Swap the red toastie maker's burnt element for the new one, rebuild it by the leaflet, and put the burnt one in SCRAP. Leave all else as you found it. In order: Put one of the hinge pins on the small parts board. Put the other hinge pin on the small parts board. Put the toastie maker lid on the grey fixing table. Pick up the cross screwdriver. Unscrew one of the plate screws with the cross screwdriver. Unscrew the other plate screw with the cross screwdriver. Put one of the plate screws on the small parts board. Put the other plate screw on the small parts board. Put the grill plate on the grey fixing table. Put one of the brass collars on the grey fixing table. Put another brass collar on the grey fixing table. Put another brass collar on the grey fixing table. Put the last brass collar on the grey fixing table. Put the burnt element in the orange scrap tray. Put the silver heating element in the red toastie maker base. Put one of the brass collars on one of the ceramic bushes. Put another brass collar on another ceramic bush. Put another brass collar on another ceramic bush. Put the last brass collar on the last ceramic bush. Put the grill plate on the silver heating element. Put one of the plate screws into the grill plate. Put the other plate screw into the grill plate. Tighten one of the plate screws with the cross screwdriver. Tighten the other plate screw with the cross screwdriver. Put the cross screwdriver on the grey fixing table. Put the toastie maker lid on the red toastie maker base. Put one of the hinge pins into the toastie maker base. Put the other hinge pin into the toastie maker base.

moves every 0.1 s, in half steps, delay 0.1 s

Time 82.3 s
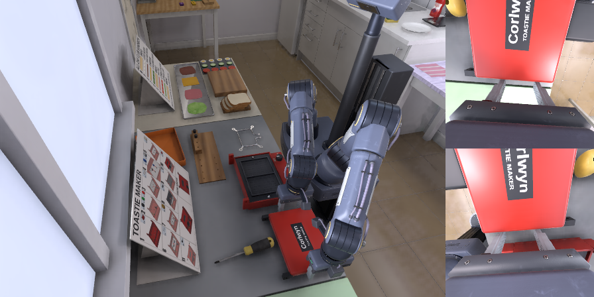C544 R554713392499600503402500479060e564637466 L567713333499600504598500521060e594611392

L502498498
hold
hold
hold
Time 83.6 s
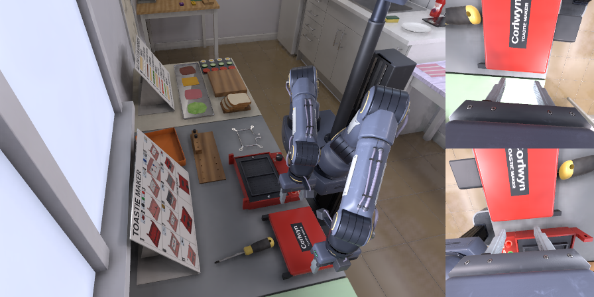C544 R554699393500600503402500479060e564621467 L567698333499600504598500521060e595597392

R502456502e501460496 L502456502e498458498
R502454502e500460498 L502454502e498458500
R502458502e500462498 L502456502e498460498
R502458502e500462498 L502458502e498460498
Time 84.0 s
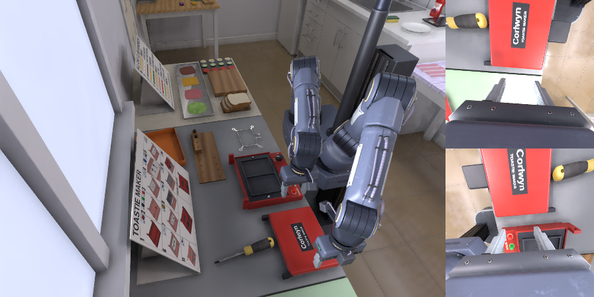C544 R554690393500600503402500479060e564612467 L567689333499600504598500521060e595588392

R502464502e501464496 L502462502e497460495
R502472502e499468496 L501472504e493466495
Le493480495
hold
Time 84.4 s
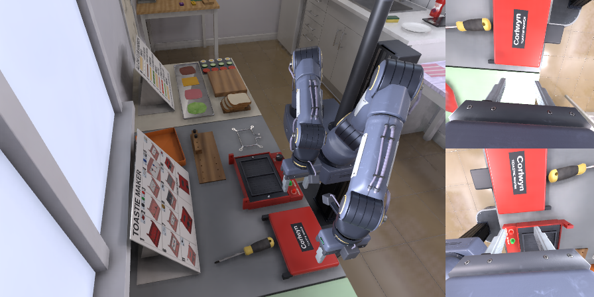C544 R554683393500600503402500479060e564606466 L567682333499600504598500521060e594582391

hold
hold
hold
R499494506500502500496 L497498504500498500496
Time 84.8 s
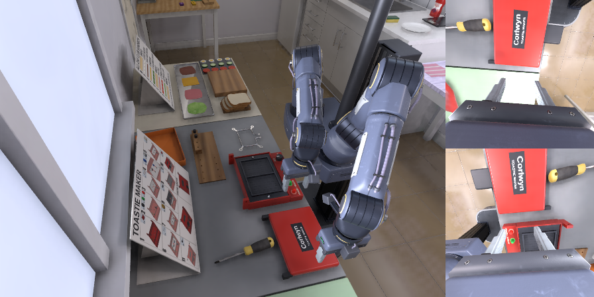C544 R554683393500600503402500479060e564606466 L567683333499600504598500521060e594582391

R499492510498506498500 L495500505500494500500
R496486516497512495500 L489502509500486500500
R493480519493518491506 L482504512498478500506
R489476523491522489500 L474506515498474500500
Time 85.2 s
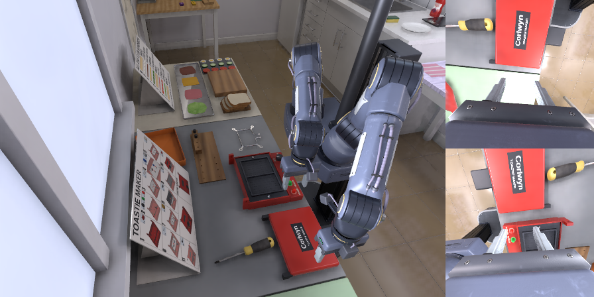C544 R553682394502600502401502485056e562603470 L566683333499600504596500528056e593582391

R486474526491524489500 L471506516498472498500
R486472528491526489500 L470506516498470498500
R488472527492526487500 L471508516498468498500
R486474526492526487500 L472508514498468500500
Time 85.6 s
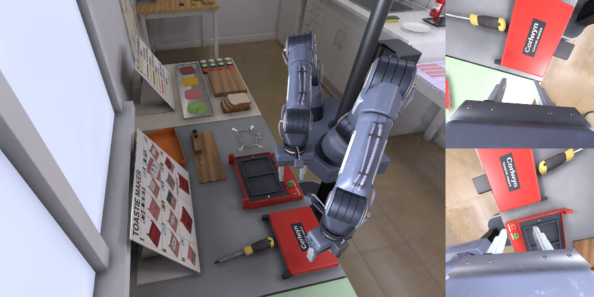C544 R550677399510599494401510502056e557596478 L559685336500600503588499547056e589582392

R486474526492526487500 L472508514498468500500
R486472526491526489500 L472508514500468498500
R486472526491526489500 L471508516500468498500
R487472524489526488500 L471508516498470498500
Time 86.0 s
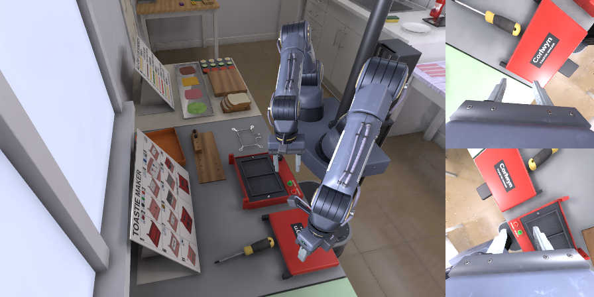C544 R547671404517598486404519519056e554591486 L553687339501600503575498566056e585583393

R486472526489526488500 L471506518498470500500
R488472527492524487500 L473508518498470498500
R486472526492526487500 L473508517498468498500
R487472524492526487500 L471508516498468498500
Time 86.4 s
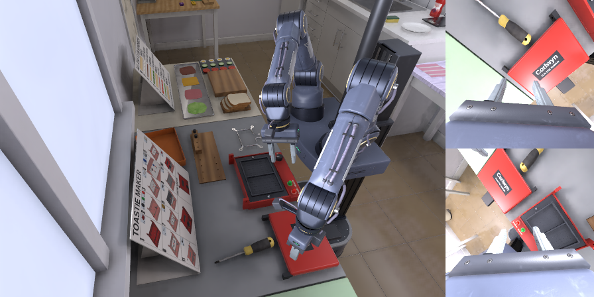C544 R544666409522595476411529535056e552586496 L547689342502600502559498581056e580584394

R486472528491526489500 L471508516498468500500
R484472526491526489500 L471508516498468500500
R484474526491526489500 L471508516498468498500
R482472526490526486500 L471508516500468498500e464512513
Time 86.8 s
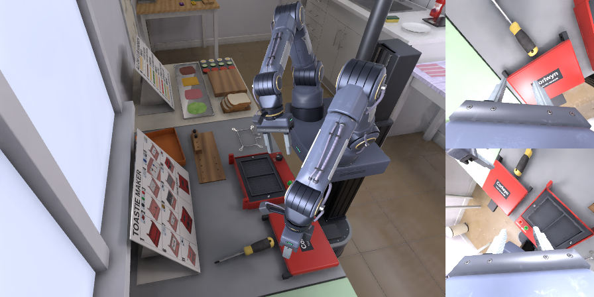C544 R540661413524591466422539549056e551582505 L541691345502600501539498592056e575586396

R484472526490526486500 L469508518500468500500
R484470526492526487500 L471508516498470500500
R484470526491526489500 L473508517498470498500
R482470526491526489500 L471508516498468498500
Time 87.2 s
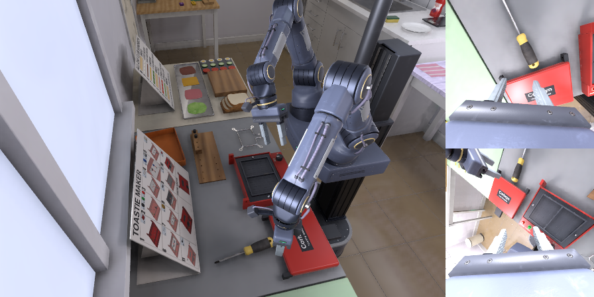C544 R537655418525586456436549559056e551579514 L535694348503600501517498598056e568588399

R482472526491526489500 L470508516498468498500
R484474526492524487500 L472508514498470498500
R482472528490526486500 L472508514500470500500
R482472526489526488500 L474508515500470500500
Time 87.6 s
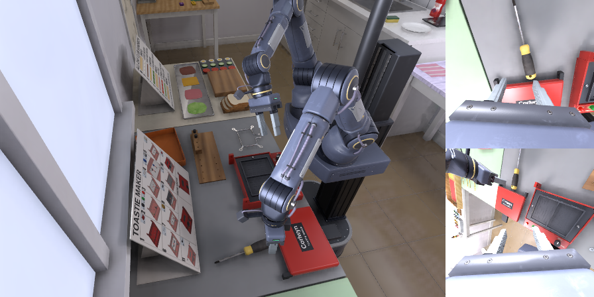C544 R533650423524581446452558566056e553577522 L529696351505600501495499600056e562591401

R482472526491526489500 L474508515498468498500
R482472526492526487500 L478510515498468498500
R482472526491524489500 L480512513498470500500
R485476524491522489500 L486524512500480500500
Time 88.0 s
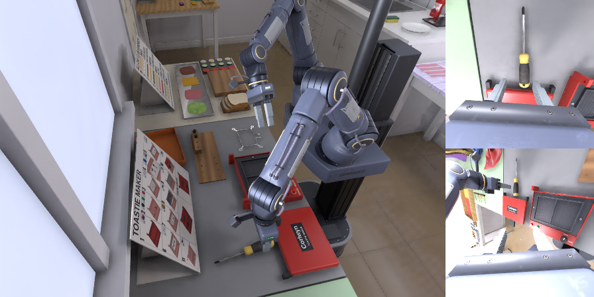C544 R529644428519575437471566569056e556575530 L523698353506600502472500596056e557594404

R489480521493520491500 L488536512
R492486515495516493500 L495534507
R494488511497510495500 L497522504
L502510500
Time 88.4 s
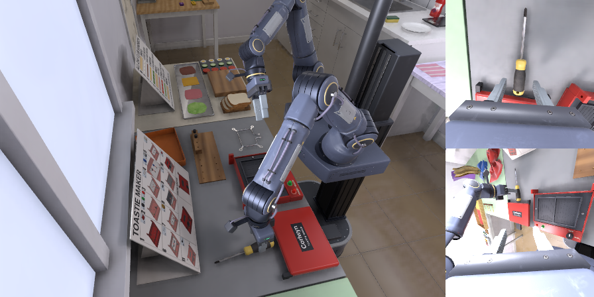C544 R526641431515571431484570569056e558574535 L521705355506600502466500594056e554597403

hold
hold
hold
L502500502
L500506502
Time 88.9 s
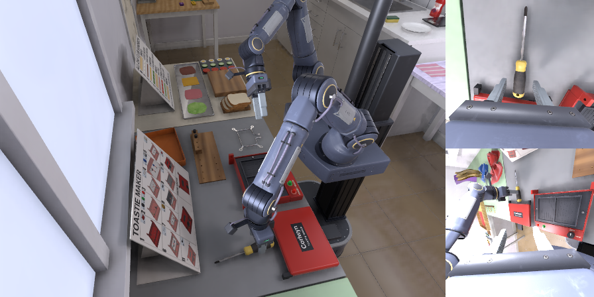C544 R526640432515571431485571569056e558574535 L521706355506600502467500594056e554598403

L500516500498498500500
L502522500e484518502
L502528502
L500530502
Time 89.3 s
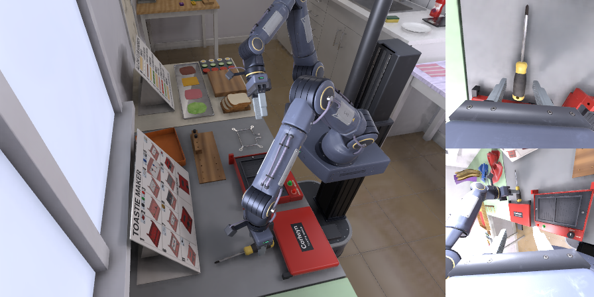C544 R526640432515571431485571569056e558575535 L521710354506600501466501594056e551601403

L502528502
L502524502
L502518502
L502510502
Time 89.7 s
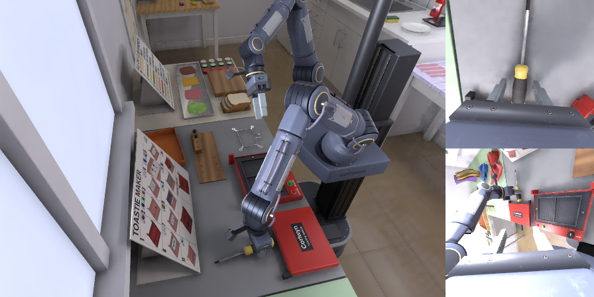C544 R526640432515571431485571569056e558575535 L521715355506600501466501594056e549604401

hold
hold
hold
L502498500500498500460
L502498500500498500460
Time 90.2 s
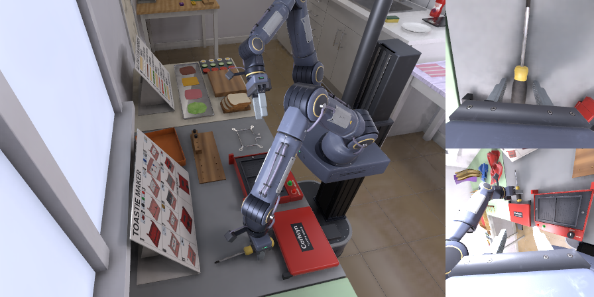C544 R526640432515571431485571569056e558575535 L521716355506600501465501594056e549604401

L502498502500500500460
hold
L500498502500500500460
L502498500500500500467
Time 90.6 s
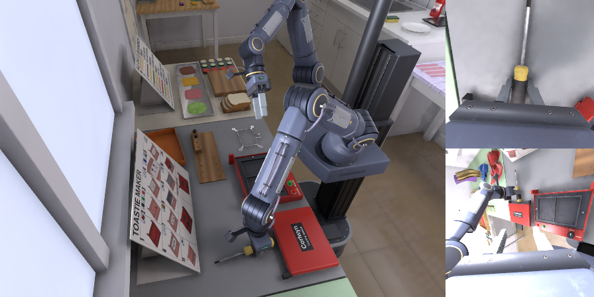C544 R526640432515571431485571569056e558575535 L521716355506600502465500594032e549604401

hold
L502498502
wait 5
L502490502
L502478502
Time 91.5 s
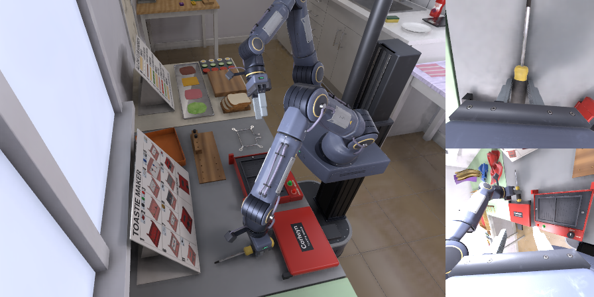C544 R526640432515571431485571569056e558575535 L521716355506600502465500594032e549604401

L502460502
L502444502
L501430504
L503422508
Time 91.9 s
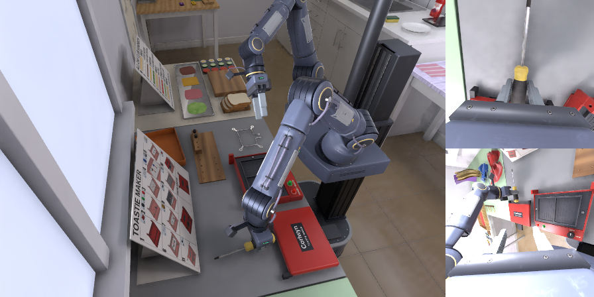C544 R526640432515571431485571569056e558575535 L521706355506600502465500594032e553598403

L505426519502494498500
L506440529505488497500
L508454531509480493500e505486519
L507464533513476492500
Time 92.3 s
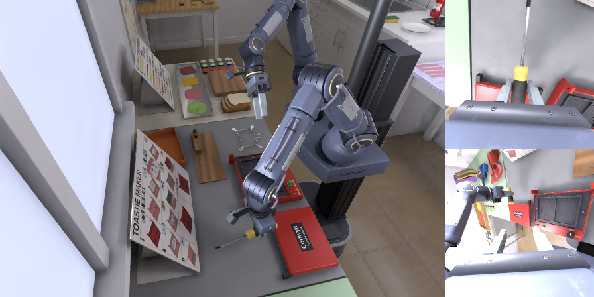C544 R526640432515571431485571569056e558575535 L522693360508600505458498591032e558592408

L509472534515472492500
L509476536515472494500
L511476538515472494500
L511476540515470492500
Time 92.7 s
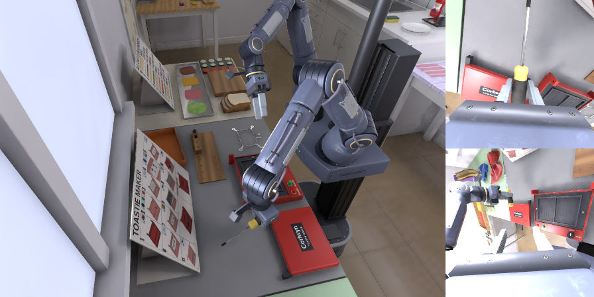C544 R526640432515571431485571569056e558574535 L523688366510598518441492580032e559590409

L508476542513472492500
L508478544513472492500
L508478544515472492500
L510478542515472492500
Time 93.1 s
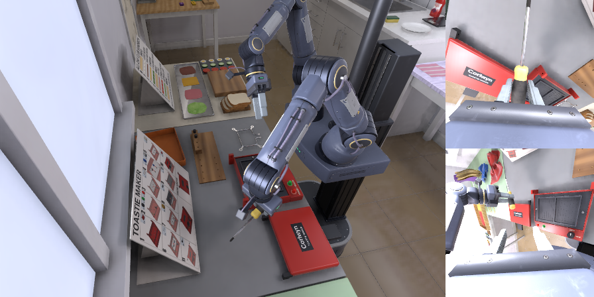C544 R526640432515571431485571569056e558574535 L525684375512595530425489565032e560589410

L509478540515472492500
L508478542515470492500
L508478542515472494500e507492509
L508476542515472494500
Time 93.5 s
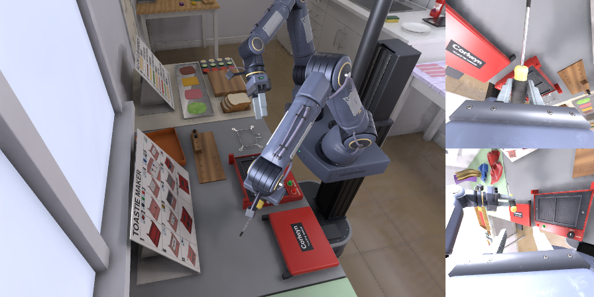C544 R526640432515571431485571569056e558574535 L526680383509590542413487547032e563587411

L506476541513472492500
L508476542513472492500
L508476544515472492500
L508478544515472492500
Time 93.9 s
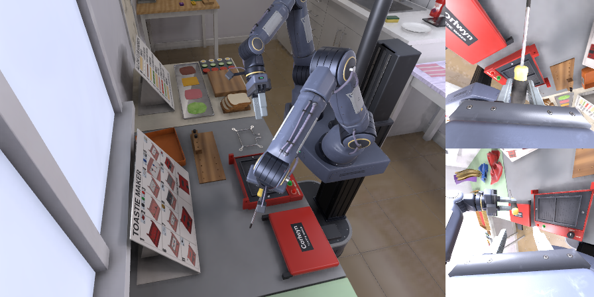C544 R526640432515571431485571569056e558574535 L527675391505585552405488528032e566584413

L506478543515470492500
L506478541513472494500
L508478542513472494500
L508478542515472492500
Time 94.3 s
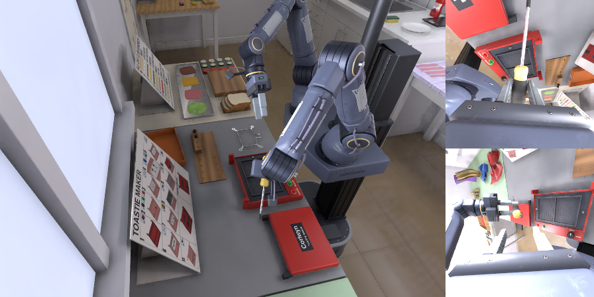C544 R526640432515571431485571569056e558574535 L529671400497580560401492507032e571580414

L509478540515472492500
L507476539515472492500
L505476539513472492500
L502474541513474494500
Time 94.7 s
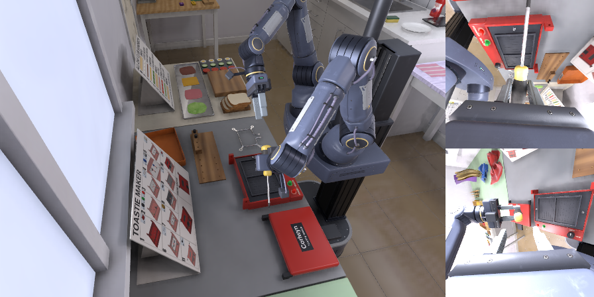C544 R526640432515571431485571569056e558575535 L530667407489573567401498486032e578577415

L500468546508484497500e536482515
L495466548
L494472540
L496482526
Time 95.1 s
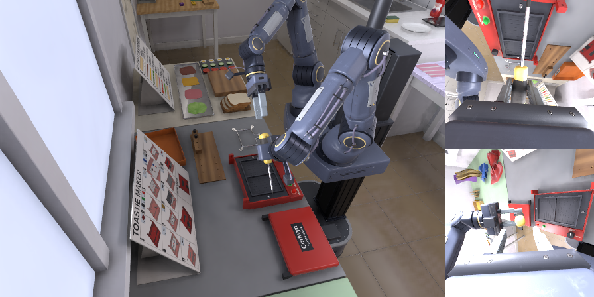C544 R526640432515571431485571569056e558574535 L529661416485571569402500479032e585574418

L498492512
hold
hold
hold
R502502500
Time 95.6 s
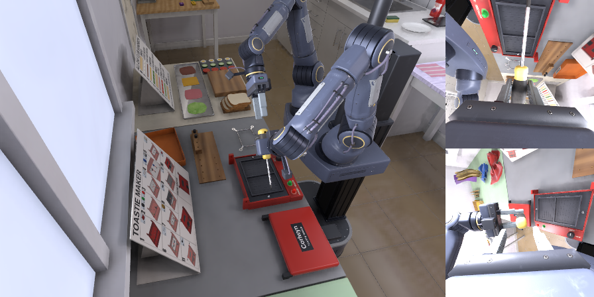C544 R526640432515571431485571569056e558574535 L528660417485571569402500479032e586573418

R503508496
R504518488
R505524480
R506530475
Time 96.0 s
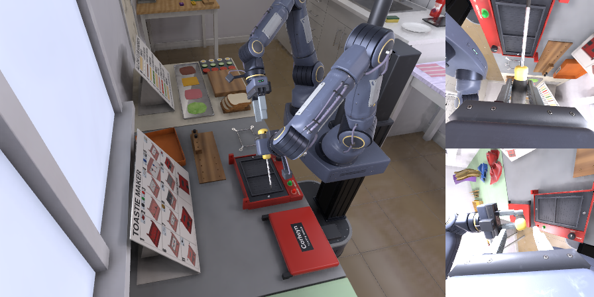C544 R526644429515571431485571569056e556575532 L528661417485571569402500479032e586573418

R506536473498500502500
R508536471
R508536471
R510532469
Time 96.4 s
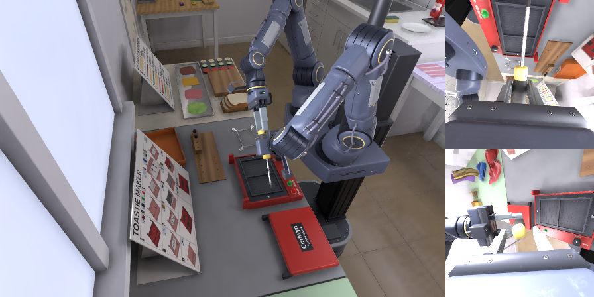C544 R527651423515570430484571569056e552577527 L528661417485571569402500479032e586573418

R508532469
R508528471
R507526477
R506518485
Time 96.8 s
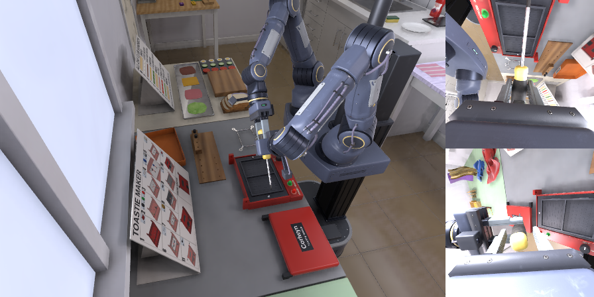C544 R529657417515570430484571569056e549579521 L528661417485571569402500479032e586573418

R505510491
R503502496
hold
hold
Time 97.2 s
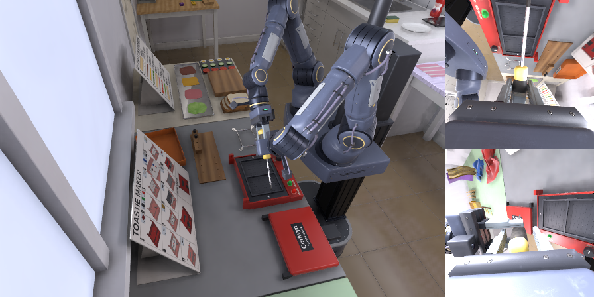C544 R529659415515570430484571568056e548580519 L528661417485571569402500479032e586573418

R500498502500500500460
R500496500500500498460
R500496500500502498460
hold
R502498502
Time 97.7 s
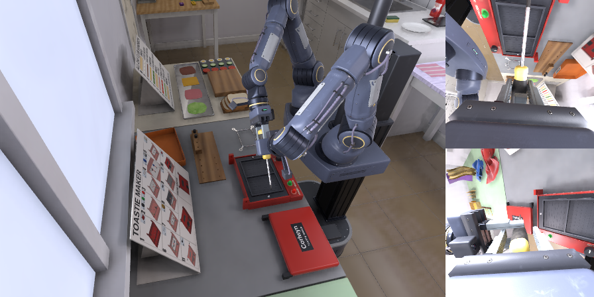C544 R529659415515570430486571569047e548580519 L528661417485571569402500479032e586573418

R502500502500500500460
R502500502500500500468
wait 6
L502498502500500500524
hold
hold
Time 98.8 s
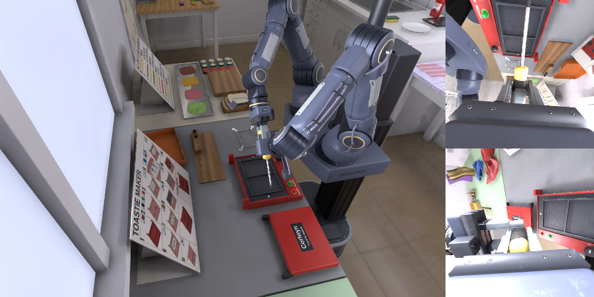C544 R529659415515570430486571569029e548580519 L528661417485571569402500479032e586573418

hold
hold
hold
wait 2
L505494497
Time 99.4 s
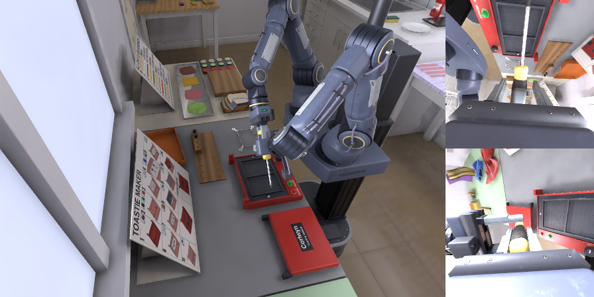C544 R529659415515570431486571569029e548580519 L528660417485571569402500479056e586573418

L505488491
L507476481
L508466473
L508460469
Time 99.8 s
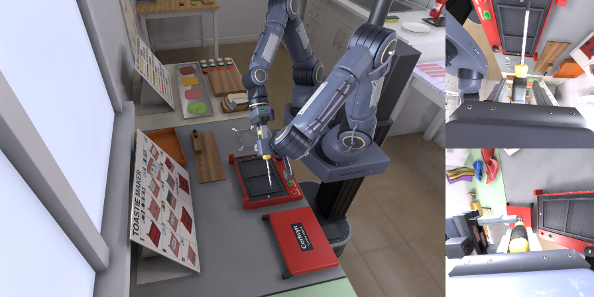C544 R529659415515570430486571569029e548580519 L529656413485571569402500479056e588573417

L508464471
L507472477
L506482487
L505490495
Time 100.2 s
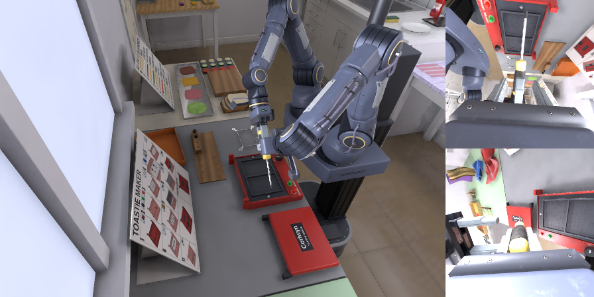C544 R529659415515570431486571569029e548580519 L530651408485571569402500479056e590573415

hold
L502498502
hold
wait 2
R502498502502500500500 L502498498
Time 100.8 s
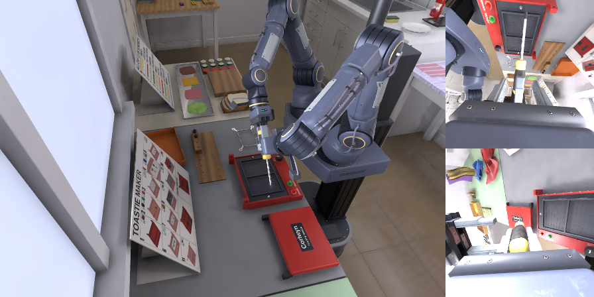C544 R529659415515570431486571569029e548580519 L530650408485571569402500479056e590573415

R502498500 L505498495
R504498499506500503500 L506500487
R505498497508498503500 L509500479
R507500493512498504500 L510498471
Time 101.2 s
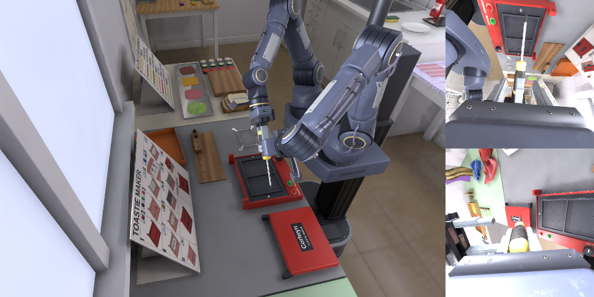C544 R529659414514573433485568572029e550580516 L531650405485571569402500479056e589573415

R507502493516500504500 L511498463
R507502493520500505500 L512498455
R507502491522500505500 L515498448
R508502489523500505500 L516500440e464518483
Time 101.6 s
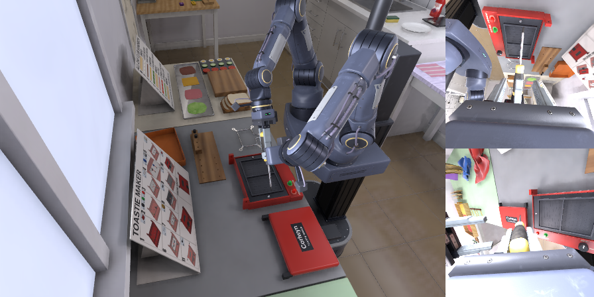C544 R530660412512582444482558580029e554579509 L533650396485571569402500479056e585575412

R508502489525500506500 L520502432e457522478
R508502489527500506500 L520506430
R510500489527500508500 L518510430
R512500488527500508500 L516516430
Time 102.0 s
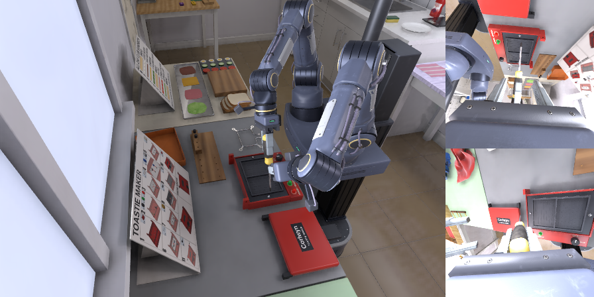C544 R531661409509591460480540589029e560581499 L537652381485571569402500479056e577580406

R512500489527500506500 L515522433
R510500489529500506500 L515530437e475536450
R508498489527500506500 L516536440500498500500e483538447
R510498489527500506500 L516540442
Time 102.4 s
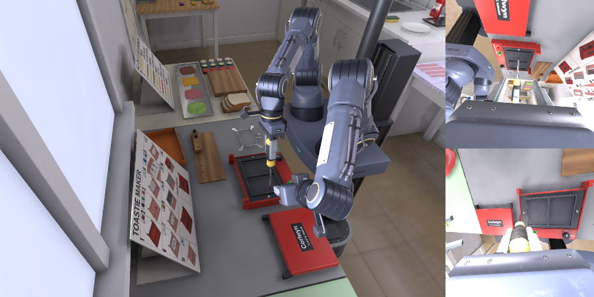C544 R533661406504598480479521596029e564586487 L540658367485571569402500479056e572588396

R509500491527500508500 L514542445e485542449
R509502491525498508500 L511540451e493538451
R505506491522500505500 L512536455e496538455
R506516489514500502500 L511532463
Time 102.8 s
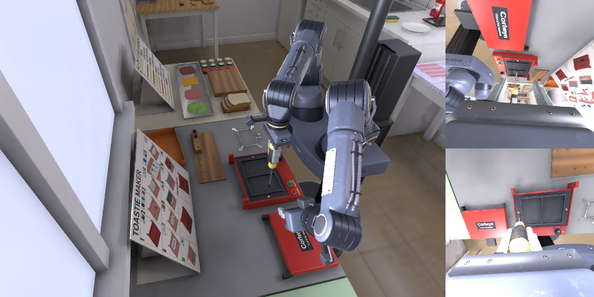C544 R535662404500600498478502598029e566593477 L542666356485571569402500478056e570596386

R506524485 L510528469
R506526487 L508522475
R506524489 L507520481
R503516494 L504514488
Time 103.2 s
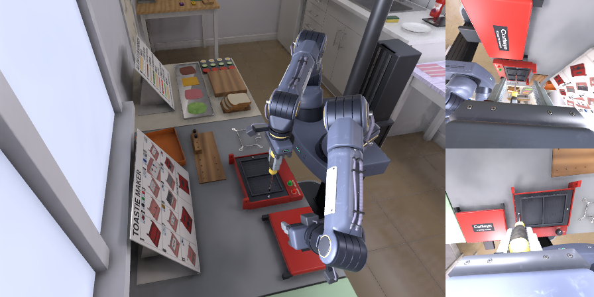C544 R535667401500600500478500598029e566597473 L544672350485571569402500478056e568601381

R502508498 L503508494
R502502500
hold
R502498502
